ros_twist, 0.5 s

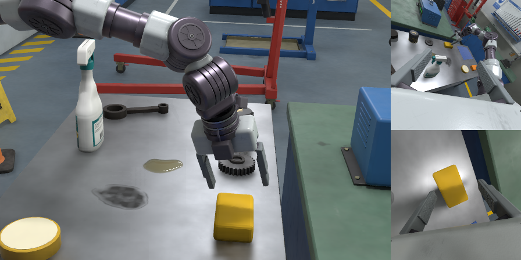R 397 -752 105, 36 0 -93, 58 -79 22, 95. L 320 -84 452, 15 -94 -29, -91 -25 33, 104. Camera -240 -1372 601, 59 70 -41, 77 -64 3

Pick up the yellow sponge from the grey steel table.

right_twist: {linear: {x: -0.002, y: 0.007, z: -0.118}, angular: {x: -0.01, y: -0.01, z: -0.02}}
right_gripper: {position: 0.055}
left_twist: {linear: {x: 0.000, y: 0.000, z: 0.000}, angular: {x: 0.00, y: 0.00, z: 0.00}}
left_gripper: {position: 0.104}
